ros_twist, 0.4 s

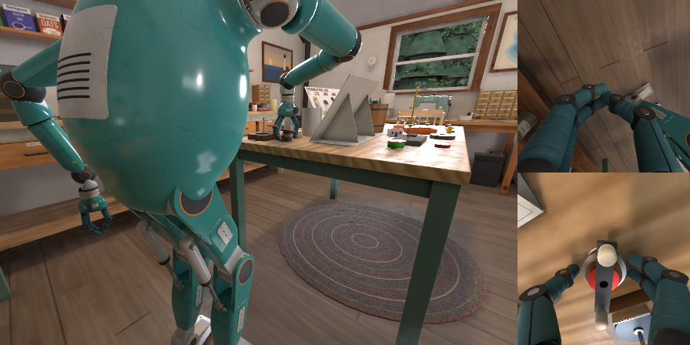R 511 -91 803, 1 0 -100, -82 57 -1, 70, tips 0 -44 146, 12 43 147, -12 43 147. L -79 449 479, 1 0 -100, 81 -59 1, 0, tips 0 4 145, 12 -3 146, -12 -3 146. Base. Camera -418 -471 936, 83 47 -29, 49 -87 -2

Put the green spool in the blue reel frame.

right_twist: {linear: {x: 0.000, y: -0.001, z: 0.114}, angular: {x: 0.00, y: 0.00, z: 0.00}}
right_gripper: {position: 0.071}
right_thumb: {thumb_x: 0.000, thumb_y: 0.000, thumb_z: 0.000}
right_index: {index_x: 0.000, index_y: 0.000, index_z: 0.000}
right_middle: {middle_x: 0.000, middle_y: 0.000, middle_z: 0.000}
left_twist: {linear: {x: 0.000, y: 0.000, z: 0.000}, angular: {x: 0.00, y: 0.00, z: 0.00}}
left_gripper: {position: 0.000}
left_thumb: {thumb_x: 0.000, thumb_y: 0.000, thumb_z: 0.000}
left_index: {index_x: 0.000, index_y: 0.000, index_z: 0.000}
left_middle: {middle_x: 0.000, middle_y: 0.000, middle_z: 0.000}
cmd_vel: {linear: {x: 0.000, y: 0.000}, angular: {z: 0.000}}
